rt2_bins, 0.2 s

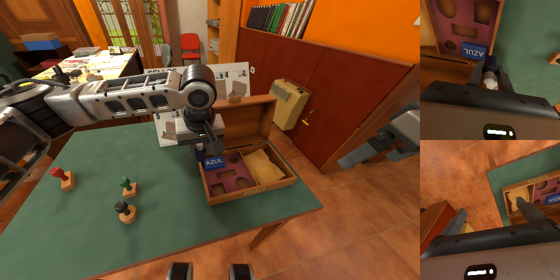R 314 -330 201, 20 4 -98, -18 98 0, 110. L 400 36 121, 16 4 -99, -24 97 0, 31. Base. Camera 123 1 428, 73 1 -68, 2 -100 0

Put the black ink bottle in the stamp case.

0 128 128 128 128 128 128 0 135 103 123 127 127 129 191 128 128 128
